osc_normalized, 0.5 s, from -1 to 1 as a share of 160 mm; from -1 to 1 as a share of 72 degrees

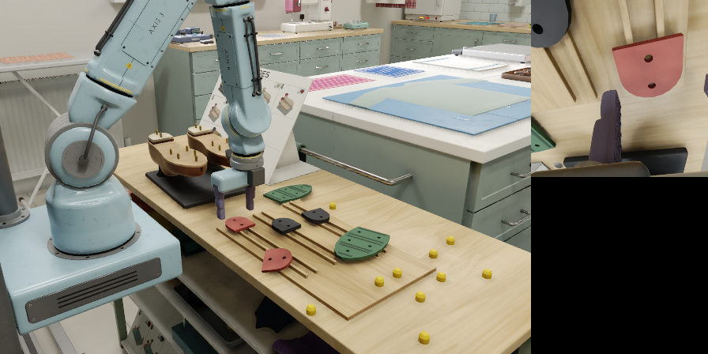R 371 -53 815, 0 1 -100, -100 -1 0, 62. Base. Camera -160 -842 1258, 55 75 -37, 80 -59 -1

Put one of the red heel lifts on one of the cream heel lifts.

[0.006, -0.037, -0.093, -0.005, 0.004, -0.001, -0.64, 0.000, 0.000, 0.000]
